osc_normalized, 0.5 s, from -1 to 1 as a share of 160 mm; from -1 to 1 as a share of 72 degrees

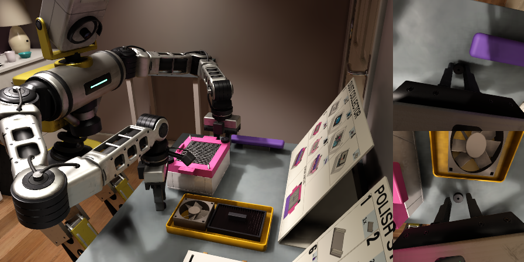R 339 -122 825, 0 0 -100, 36 -93 0, 36. L 404 207 814, 0 0 -100, 100 -2 0, 25. Base. Camera 710 -734 1351, -35 83 -43, 93 36 -6

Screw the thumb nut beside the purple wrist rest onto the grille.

[-0.003, 0.010, -0.054, 0.000, 0.000, 0.000, 0.35, 0.000, 0.000, 0.000, 0.000, 0.000, 0.000, 0.64, 0.000, 0.000, 0.000]
